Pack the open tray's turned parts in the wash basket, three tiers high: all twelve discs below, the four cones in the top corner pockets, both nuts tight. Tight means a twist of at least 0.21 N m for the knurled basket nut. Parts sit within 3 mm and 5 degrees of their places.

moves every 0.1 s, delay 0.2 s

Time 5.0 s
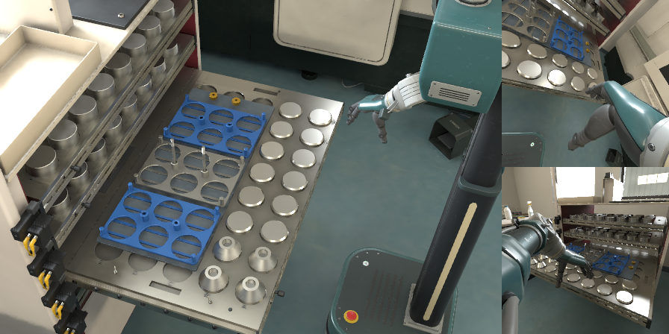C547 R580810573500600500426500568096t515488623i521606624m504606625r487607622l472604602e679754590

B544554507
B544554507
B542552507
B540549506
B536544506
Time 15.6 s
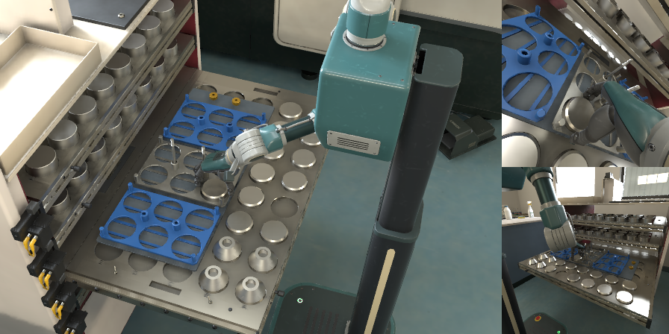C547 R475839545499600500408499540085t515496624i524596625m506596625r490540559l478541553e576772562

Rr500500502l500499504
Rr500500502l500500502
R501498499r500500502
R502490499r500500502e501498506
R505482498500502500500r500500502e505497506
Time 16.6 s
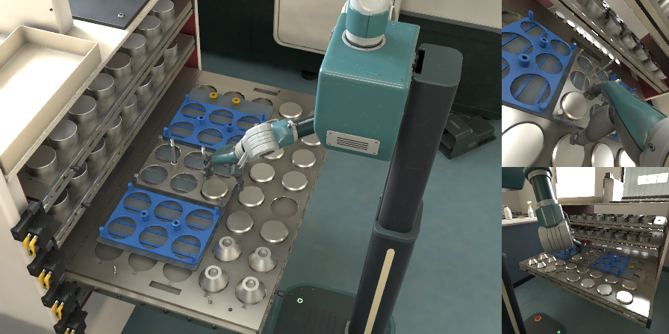C547 R485829543499600500413499550086t515496624i524597625m506597625r490540566l478539559e583771562

R550495503500519500500e541486485
R549499508500519500500e538484486
R548502511500519499500e536482485
R547506515501519499500e533481488
R545509519501519499500e530480491
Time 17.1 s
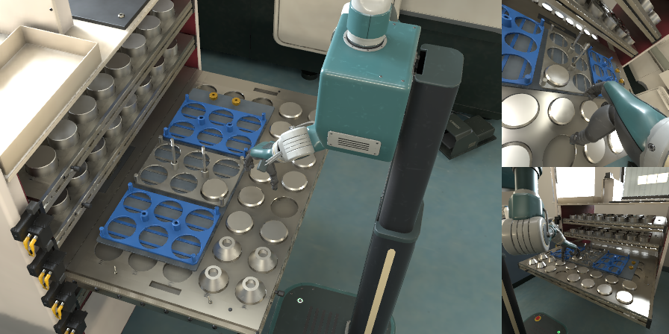C547 R511826545498600500435499576086t515496624i524597625m506597625r490540566l478539559e605765553

R541514522501517500500e524482494
R534518522500514500500e518486497
R523518516500510500500e509493498
R512516509501506499500e502499498
R504510503501503499500
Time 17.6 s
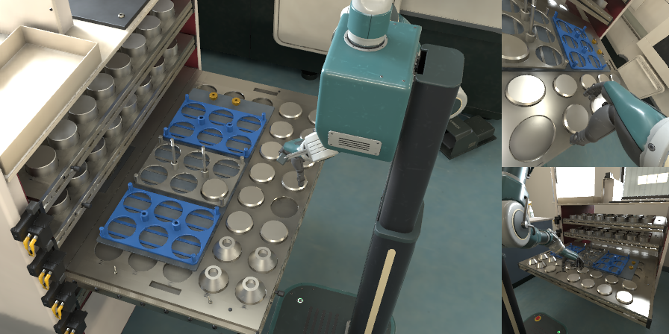C547 R532833555499600500460499592086t515496624i524597625m506597625r490540566l478539559e619755548

hold
hold
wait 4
R498500500
hold
hold
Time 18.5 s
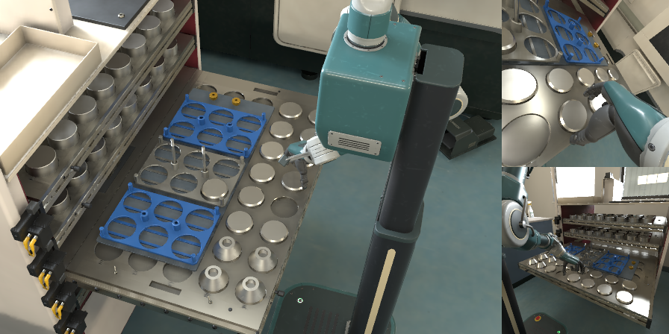C547 R534836557500600501464499593086t515496624i524597625m506597625r490540566l478539559e619755547

hold
R499507500
R498514500500500501500
R498517500
R499515499t500502500i500498500m500498500
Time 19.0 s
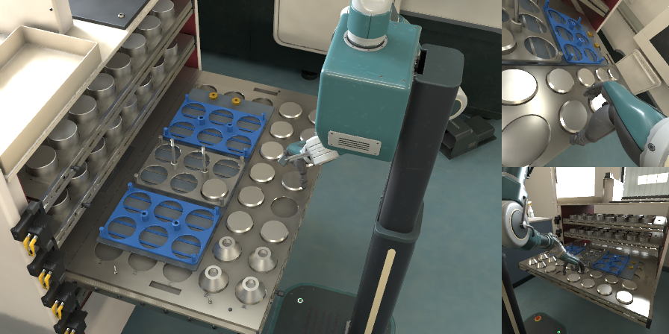C547 R534837557500600501463499593086t515496624i524597625m506597625r490540566l478539559e619756547

R499511499t500505501i499497501m500497500r500500499
R499507499t500502500i500498500m500498500r499500500
R499504500t500505500i500497500m500497500r500500499
Rt500512501i500494501m500494500r500500497l500500498
Rt500499500i500501500m500501500r500500501l501500500
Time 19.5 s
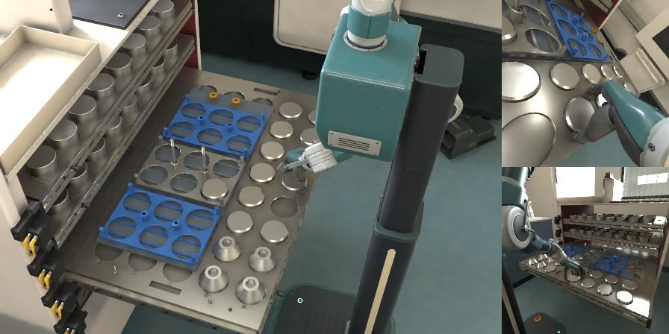C547 R533844557499600501464499593080t515500625i524594626m506594625r490540566l478539559e616758546

Rt500501500i500499500m500498500r500500501
Rt500497499i500494499m500495500
Rt500497500i500491500m500495500
R501501499t500498500i500497500m500495500
Rt500501500i500501500m501500500
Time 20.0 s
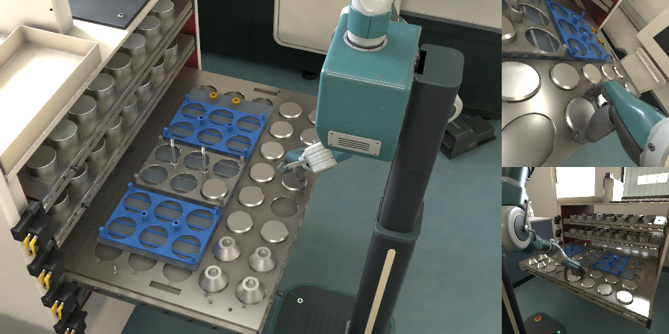C547 R533844557499600501463499593074t515500624i524588626m506589625r490540566l479539559e616758546

Rt501516501i499495500m500494500r500500499l500500499
Rt501530499i499487499m500488498r500500497l500500497
Rt502539496i499481499m500482497
Rr500500497
Rt502538495i498481498m500482496r500500497l501500498
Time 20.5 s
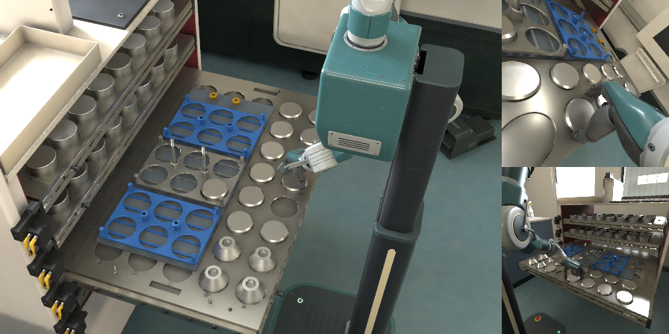C547 R533844557499600500464499593069t515502625i524587626m506586625r490540564l479539558e617758546

Rl501501498
Rr500500497l501501498
R499500500r500500497l500500498
R499492500
R497482500r500501498l500500498
R485473502500497500500e499498511
R470470505500493500500e489504519
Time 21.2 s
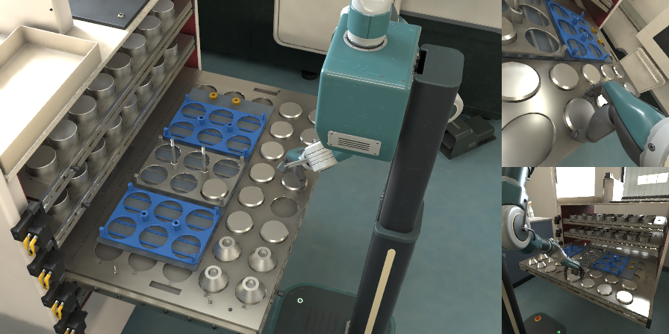C547 R533842557499600501464499593068t515503625i524586626m506586625r490540558l479540553e617758546

R457473508500490500500r499501499l500501499e479511522
R451479509500488500500e472514522
R447484510500486500500e467515524
R446488510500486501500r500501499l500501499e463514525
R447492511500486501500e461513524
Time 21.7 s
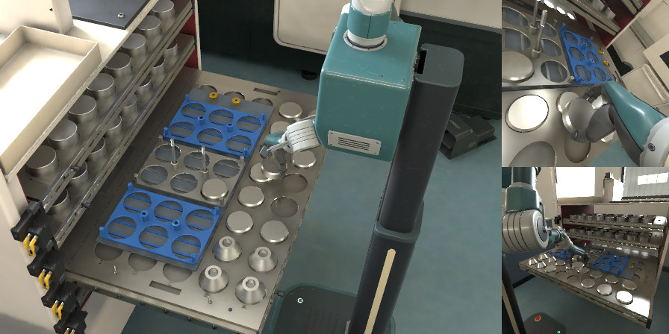C547 R515830561499600500450499586068t515503625i524586626m506586625r490541557l478541552e610761554

R448494510500487500500e460511522
R452500509500489500500e461509517
R458505508500491501500
R474512505500493501500
R488514501500496501500
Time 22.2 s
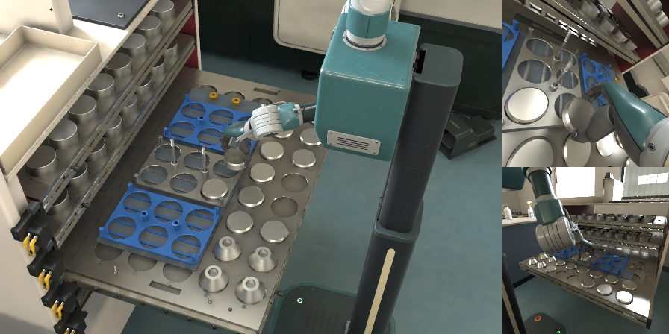C547 R488828566499600500432499573068t515503625i524586626m506586625r490542556l478542551e589768565

R498510499
hold
R501499499500500500500
hold
hold
hold
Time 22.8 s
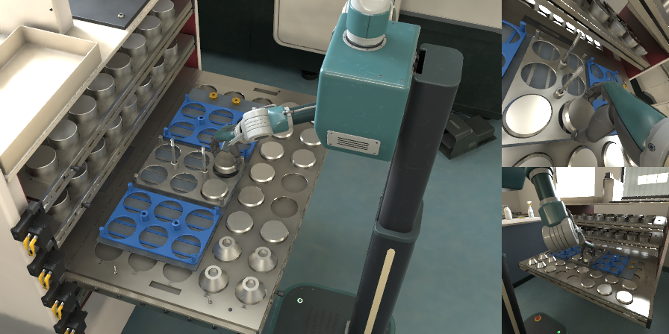C547 R483833567498600500428499569068t515503625i524586625m506586625r490542556l478542551e583769566

hold
R502498499
hold
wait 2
R499504500
R498509500
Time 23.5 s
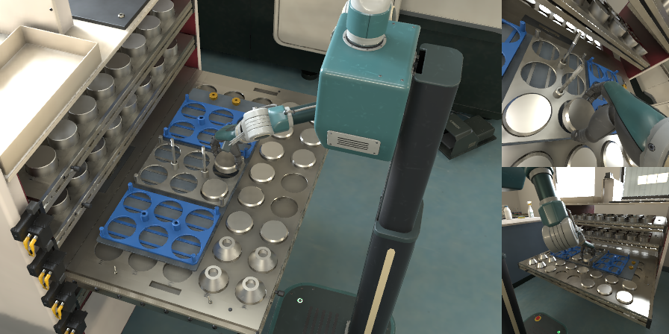C547 R484832567498600500428499569068t515503625i524586625m506586625r490542556l478542551e584769566

R498511500
R499510499
R500508499
R501506499t501528498i498486499m500487498r500501500
R501503499t500510500i499495500m500495499
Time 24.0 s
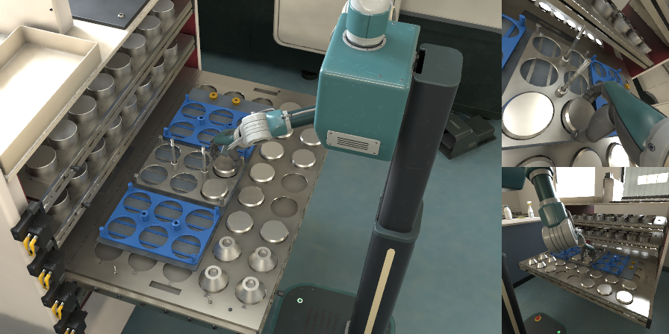C547 R482837568498600500428499569068t515503625i524586625m506586625r490542556l478542551e582770565

Rt500499500i500501500m500501500r500499500
Rt500499500i500501500r500499500
Rt500499500i500502500m500502500
R500500499t500499500i500502500m500502500
Rt500495500i500507500m500507500r500500501l500499501
Rt500494500i500508500m500509500r500499504
Rt500496500l501498505
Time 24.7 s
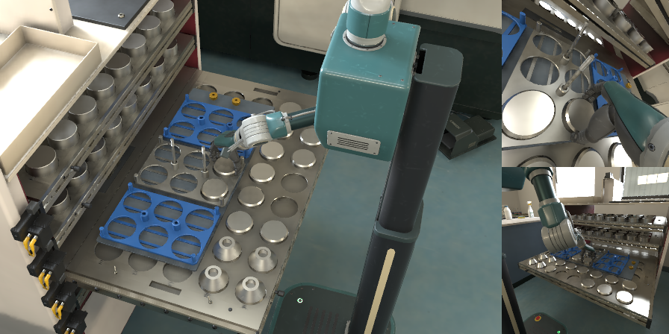C547 R483839568498600500428499569074t515499624i524589625m506588625r490542556l478542551e582770564

Rt500501500r500499507l501499503
Rt500503500l501499506
Rr500500504
Rr500500502l500499504
Rr500500502l500500502
